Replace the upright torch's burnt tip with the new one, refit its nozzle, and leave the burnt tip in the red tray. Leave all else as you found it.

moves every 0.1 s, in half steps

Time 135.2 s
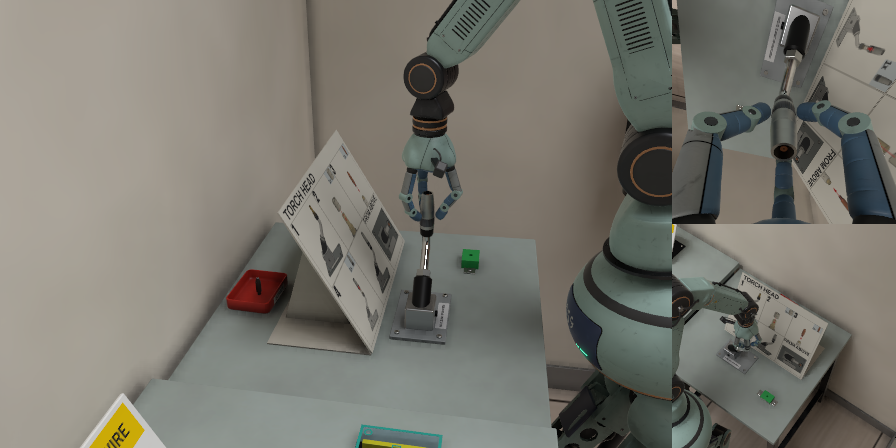C527 R533638527500600500406500533031t500476647i520512647m480511647e586512497

R500500500500438498500
R500500498500478500500
R500500500
hold
Rt500505500i496498500m505497500
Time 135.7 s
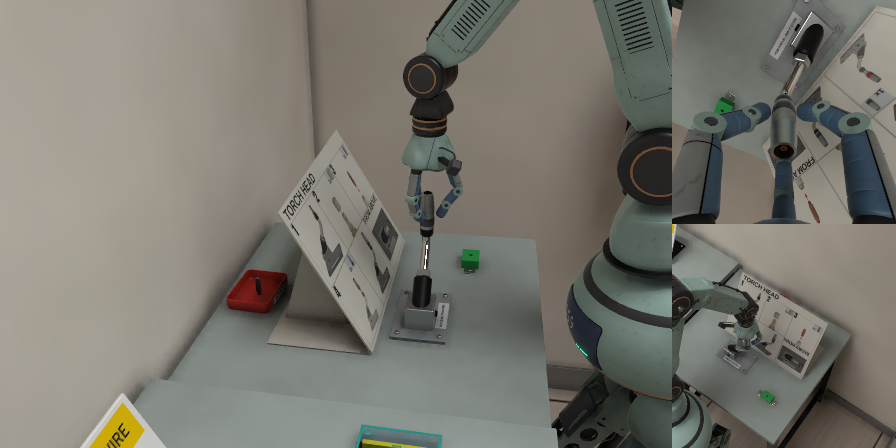C527 R533638527500600500401500515031t500476647i520512647m480511647e586512497

R500500500500502500500
R500502498500506500500t500505500i496498500m505497500
R500502498500508500500t500505500i496497500m505497500
R500500500500514500500t500499500i496497500m501500499
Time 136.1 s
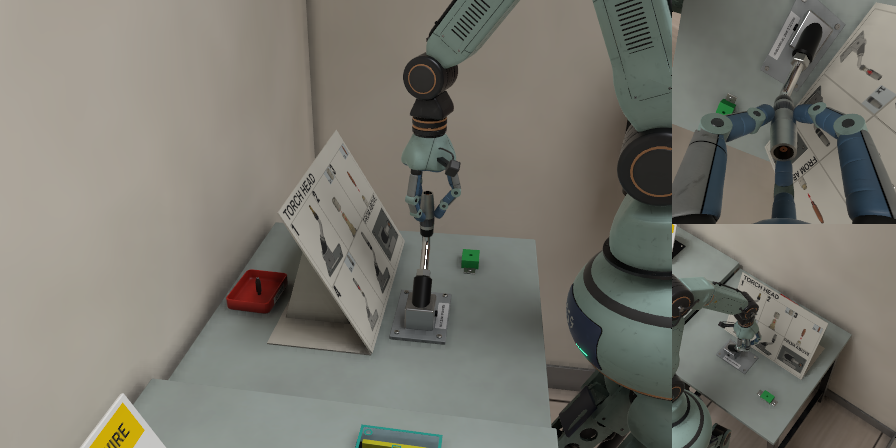C527 R533638527500600500402500519023t500481647i517510647m483510648e586512497

R500500500500548500500t500502499i498499499m504497498
R500502500500586500500t500507497i492496496m510494495
R502502500500602500500t500512495i487494493m514490492
R502500500500608500500t500513494i484493491m516489490
